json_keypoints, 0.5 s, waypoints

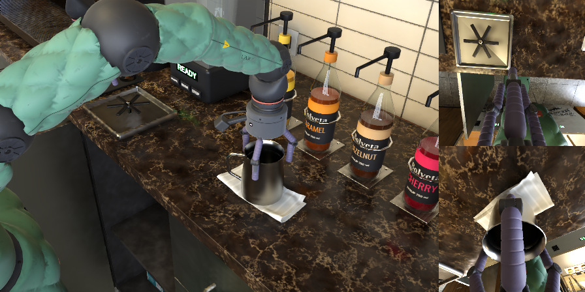R 610 -250 83, 0 0 -100, -3 -100 0, 102. L 474 138 195, 26 0 -96, 51 -85 14, 33. Camera 35 -782 681, 53 62 -58, 76 -65 0
{"right": {"points": [609.6, -249.8, 203.4, 611.9, -188.7, 83.5, 608.2, -310.7, 83.4]}, "left": {"points": [442.4, 137.7, 311.1, 487.5, 115.5, 199.0, 460.5, 160.3, 191.7]}}

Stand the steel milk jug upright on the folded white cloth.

{"right": {"points": [594.9, -254.7, 308.5, 597.2, -193.7, 188.6, 593.5, -315.6, 188.5]}, "left": {"points": [442.4, 137.7, 311.1, 487.6, 115.3, 199.0, 460.5, 160.1, 191.7]}}
